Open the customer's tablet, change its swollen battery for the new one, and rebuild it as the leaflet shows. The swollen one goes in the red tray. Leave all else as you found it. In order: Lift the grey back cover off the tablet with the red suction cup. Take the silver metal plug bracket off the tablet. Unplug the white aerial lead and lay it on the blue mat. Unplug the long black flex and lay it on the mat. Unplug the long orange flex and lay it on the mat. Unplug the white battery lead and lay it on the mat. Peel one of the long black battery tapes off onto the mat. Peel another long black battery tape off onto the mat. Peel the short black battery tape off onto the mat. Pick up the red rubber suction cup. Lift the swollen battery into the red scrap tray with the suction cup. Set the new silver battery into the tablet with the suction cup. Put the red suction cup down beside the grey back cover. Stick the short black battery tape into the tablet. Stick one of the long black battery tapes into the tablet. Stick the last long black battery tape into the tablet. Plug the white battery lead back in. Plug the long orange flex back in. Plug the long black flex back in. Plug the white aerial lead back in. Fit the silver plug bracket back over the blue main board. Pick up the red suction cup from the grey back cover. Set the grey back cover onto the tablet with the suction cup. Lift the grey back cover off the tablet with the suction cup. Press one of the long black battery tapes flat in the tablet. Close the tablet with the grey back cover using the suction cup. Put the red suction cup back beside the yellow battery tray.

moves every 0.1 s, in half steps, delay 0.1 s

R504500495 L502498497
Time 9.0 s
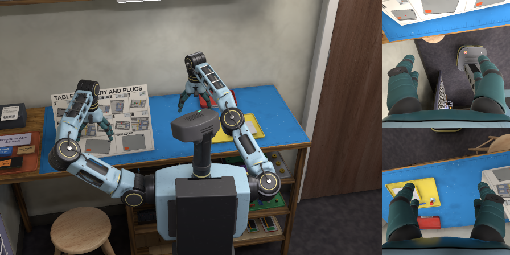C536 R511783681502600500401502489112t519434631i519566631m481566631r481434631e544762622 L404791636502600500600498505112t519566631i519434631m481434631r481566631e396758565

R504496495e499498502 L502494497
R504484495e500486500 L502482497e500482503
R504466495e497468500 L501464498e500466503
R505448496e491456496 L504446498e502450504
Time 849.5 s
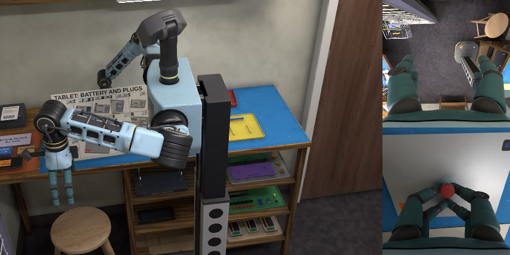C536 R398835742498599514598499521005t519491629i519512630m481507627r481497627e455726728 L421720488499600502484498599112t519566631i519434631m481434631r481566631e492687487

R500498503
hold
R502498501
R503496502
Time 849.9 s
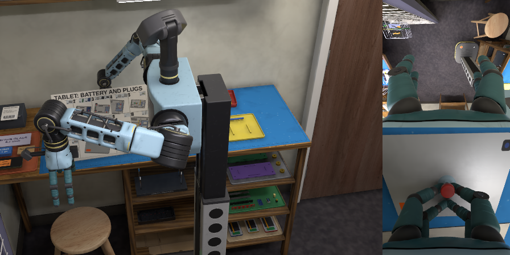C536 R398835742498599513598499521005t519491629i519513630m481507627r481497627e455726728 L421720488499600502484498599112t519566631i519434631m481434631r481566631e492687487

Ri500465477
R505500504
R503502502
R503504502
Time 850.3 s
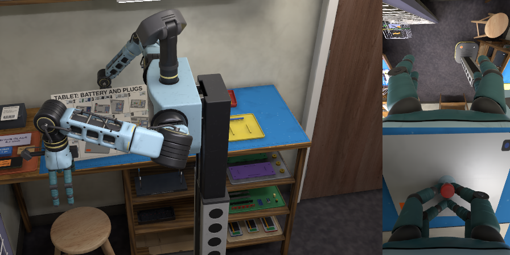C536 R398835743498599513598499521005t518491629i519512630m481507627r481497627e455726728 L421720488500600502484498599112t519566631i519434631m481434631r481566631e492687487

R503506502
hold
hold
R505504504
R507502500
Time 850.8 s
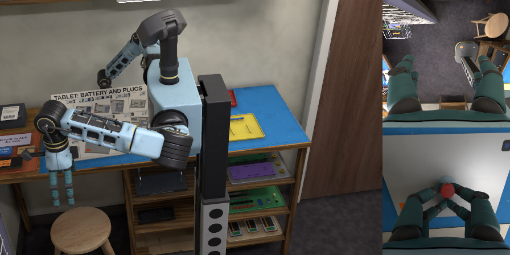C536 R398835743498599514598499521005t518491629i519512630m481507627r481497627e455726728 L421720487499600502484498599112t519566631i519434631m481434631r481566631e492687487

R506502499
hold
R504500498
R506500499
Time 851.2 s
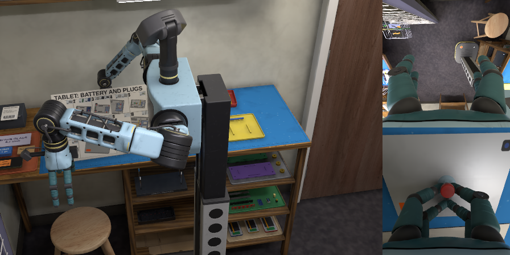C536 R398835743498599514598499522005t519491629i519512630m481507627r481497627e455726728 L421720488500600502484498599112t519566631i519434631m481434631r481566631e492687487

R504502501
R503504500
hold
R503506500
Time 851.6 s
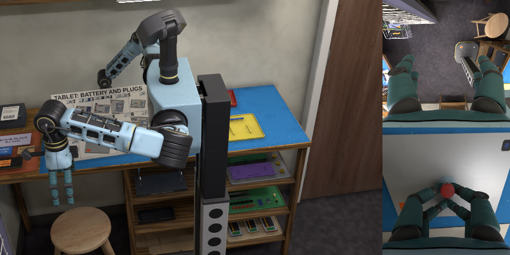C536 R398835742498599513598499522005t519491629i519512630m481507627r481497627e455726728 L421720487499600502484498599112t519566631i519434631m481434631r481566631e492687487

R503504500
R501502496
hold
R501500496
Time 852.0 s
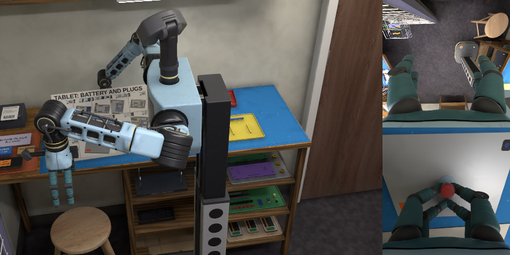C536 R398835742498599514598499521005t519491629i519512630m481507627r481497627e455726728 L421720488499600502484498599112t519566631i519434631m481434631r481566631e492687487

R500500497
R498500499
R497498498
R498498499
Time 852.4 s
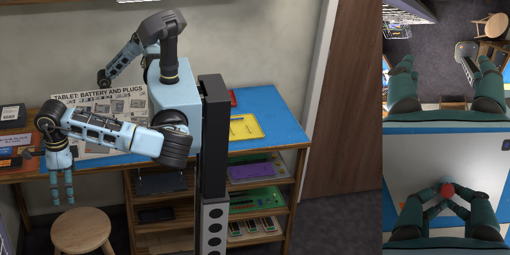C536 R398835742498599513598499521005t519491629i519512630m481507627r481497627e455726728 L421720488499600502484498599112t519566631i519434631m481434631r481566631e492687487

R500500500
R500502500
hold
R500504500
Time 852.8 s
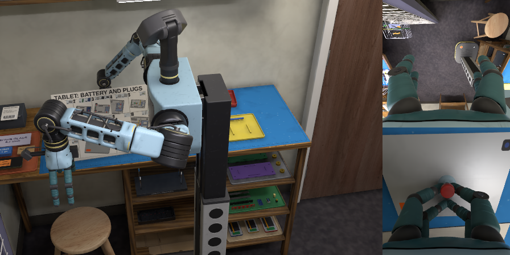C536 R398835742498599513598499521005t519491629i519512630m481507627r481497627e455727728 L421720488499600502484498599112t519566631i519434631m481434631r481566631e492687487

R499504502
hold
hold
R499502502
R500500503
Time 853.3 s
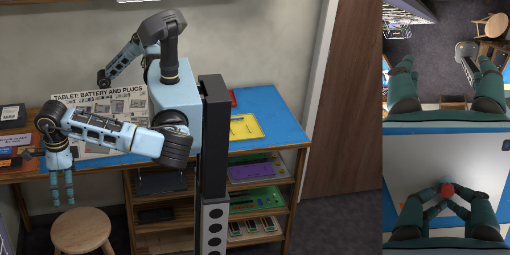C536 R398835742498599514598499521005t519491629i519512630m481507627r481497627e455727728 L421720487499600502484498599112t519566631i519434631m481434631r481566631e492687487

R502500504
R503498502
R502498501
R501500498
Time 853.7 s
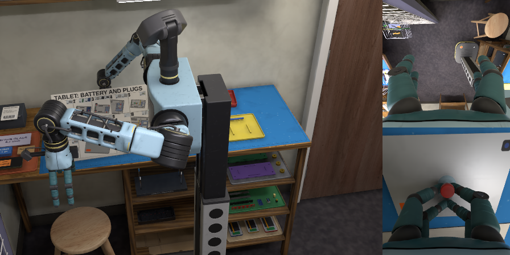C536 R398835743498599513598499521005t518491629i519512630m481507627r481497627e455726728 L421720488500600502484498599112t519566631i519434631m481434631r481566631e492687487

R500502500
R500504500
R501504498
R503506500
R504504501
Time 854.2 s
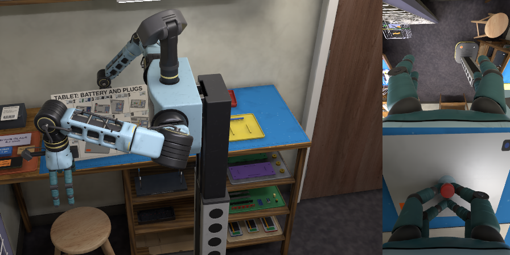C536 R398835742498599514598499521005t518491629i519512630m481507627r481497627e455727728 L421720487499600502484498599112t519566631i519434631m481434631r481566631e492687487

hold
R504500498
R504502498
R504504498
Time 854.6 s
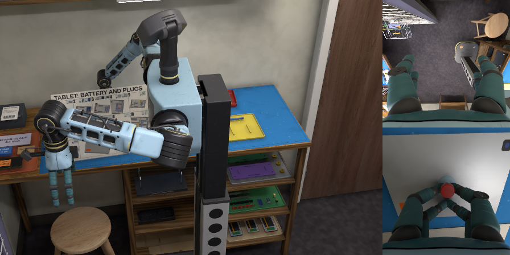C536 R398835742498599514598499521005t519491629i519512630m481507627r481497627e455726728 L421720487499600502484498599112t519566631i519434631m481434631r481566631e492687487

R503506500
hold
R503506500
R504504498
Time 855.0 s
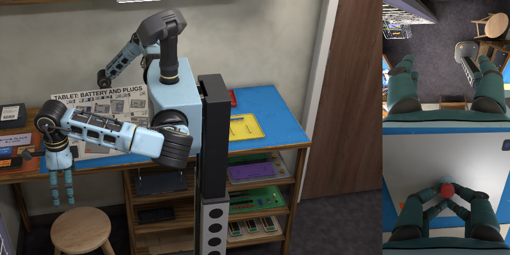C536 R398835742498599514598499521005t519491629i519512630m481507627r481497627e455727728 L421720487499600502484498599112t519566631i519434631m481434631r481566631e492687487

hold
R505502496
R504500498
R503500500
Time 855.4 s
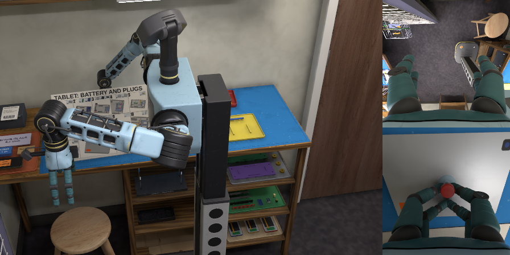C536 R398835742498599514598499521005t519491629i519512630m481507627r481497627e455726728 L421720488499600502484498599112t519566631i519434631m481434631r481566631e492687487

R503500500
R504498498
R504500498
R504502501
R503502502
R502502501t500521489i500465476
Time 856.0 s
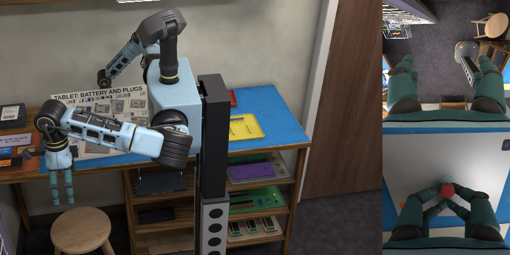C536 R398835742498599513598499521005t519491629i519512630m481507627r481497627e455726728 L421720488499600502484498599112t519566631i519434631m481434631r481566631e492687487

R502504501
R503502500
R502500501
hold
hold
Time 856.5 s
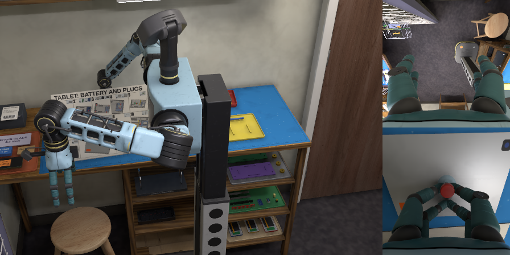C536 R398835742498599513598499521005t519491630i519512630m481507627r481497627e455726728 L421720488499600502484498599112t519566631i519434631m481434631r481566631e492687487

R502498501
hold
R502500501
R502502501
R502504501
hold
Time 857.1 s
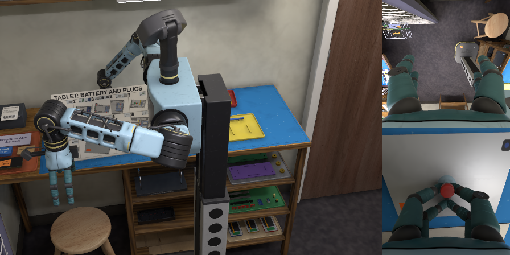C536 R398835742498599513598499521005t519491630i519512630m481507627r481497627e455726728 L421720487499600502484498599112t519566631i519434631m481434631r481566631e492687487

hold
hold
R501502498
R503500500
hold
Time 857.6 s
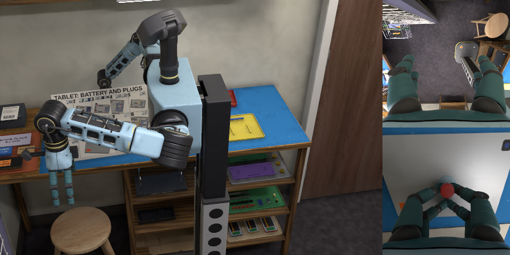C536 R398835742498599514598499521005t519491630i519512630m481507627r481497627e455726728 L421720488499600502484498599112t519566631i519434631m481434631r481566631e492687487

R503498500
hold
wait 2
R501500498497500500500
R501500498493500500500
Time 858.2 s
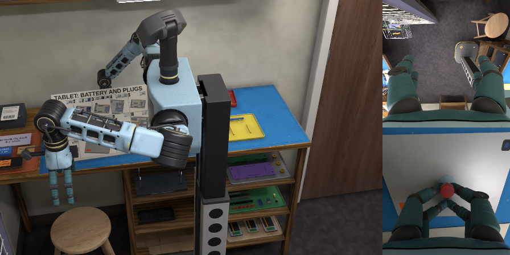C536 R398835742498599513598500521005t519491630i519512630m481507627r481497627e455726728 L421720488499600502484498599112t519566631i519434631m481434631r481566631e492687487

R502500501490500500500
R502500501488500499500
R502500501488500499500
R502500501488500499500
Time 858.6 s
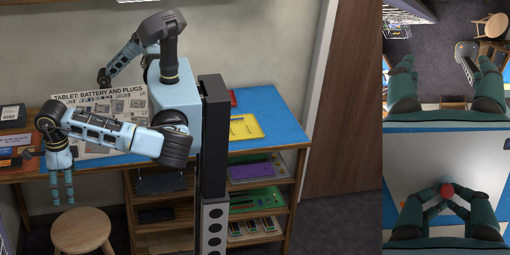C536 R398834743498600507598500521005t519491630i519512630m481507627r481497627e455726728 L421720488499600502484498599112t519566631i519434631m481434631r481566631e492687487

R502502501487498500500
R502502501487498500500
R502502501490500500500
hold
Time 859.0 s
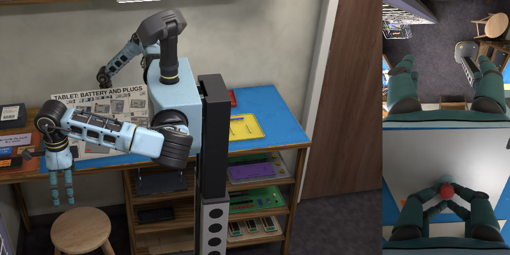C536 R398834743498600501598501522005t519491630i519512630m481507627r481497627e455727728 L421720488499600502484498599112t519566631i519434631m481434631r481566631e492687487

hold
R501504498
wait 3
R503510500
R503514500
R503516500
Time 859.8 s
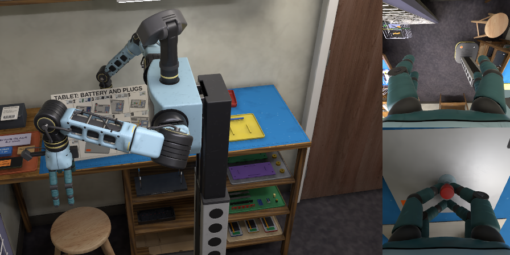C536 R398834743498600500598501521005t519491630i519512630m481507627r481497627e455727728 L421720487499600502484498599112t519566631i519434631m481434631r481566631e492687487

R503516500
R501518498
hold
R503518500t500523487i500467479
